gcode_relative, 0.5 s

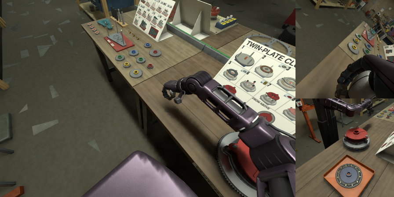R 390 252 962, -1 1 -100, 5 100 1, 10, tips 13 28 104, 20 49 105, 5 52 105, -8 36 47, -18 35 43. Base. Head 50 55. Camera 98 55 1430, 37 44 -82, 77 -64 0

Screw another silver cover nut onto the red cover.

G91 G1 X18.0 Y-75.3 Z17.7 A0.0 B0.0 C1.8 S0.0
M100 (thumb) 0.6 3.0 -2.0
M100 (index) -0.3 -0.9 -1.1
M100 (middle) -0.5 -1.4 -0.8
